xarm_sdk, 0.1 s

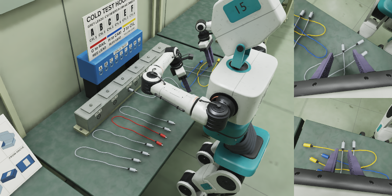R 329 -459 80, -42 -5 -91, -13 99 0, 32. L 345 -150 90, -31 -29 -91, -69 72 0, 67. Base. Camera -123 986 1103, 40 -61 -68, -83 -56 1
right.set_servo_cartesian([329.3, -458.8, 79.5, 179.7, -24.8, -172.4])
right.set_gripper_position(210)
left.set_servo_cartesian([345.4, -149.6, 89.9, 179.8, -25.0, -136.4])
left.set_gripper_position(445)
base.move(0.0, 0.0, 0.0)

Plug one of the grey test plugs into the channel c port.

right.set_servo_cartesian([329.3, -458.8, 79.4, 179.7, -24.8, -172.3])
left.set_servo_cartesian([343.7, -152.1, 84.9, 179.8, -25.0, -136.9])
left.set_gripper_position(179)
